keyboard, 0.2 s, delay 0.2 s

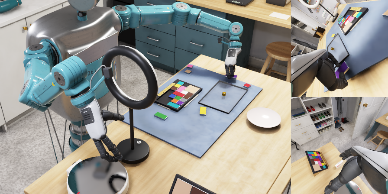R -79 681 799, 56 75 34, -5 44 -90, 96, tips 15 -12 123, 21 106 124, 4 106 125. L 407 980 1590, 20 98 -8, 39 0 92, 12, tips 18 -27 107, 17 -64 108, 7 -43 68. Base. Camera 1010, -1 57 82, 100 1 0

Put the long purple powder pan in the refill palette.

L> a7 r5 s3 e3 x12 middle 0 0 -1
